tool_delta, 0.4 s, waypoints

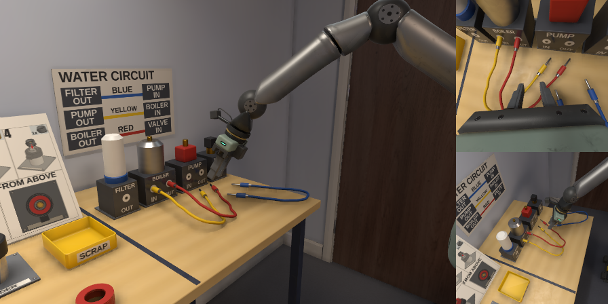R -36 295 854, -45 89 8, 43 13 89, 32. Camera 386, 0 26 97, 100 0 0

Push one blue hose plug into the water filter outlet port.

R443567473496487472500
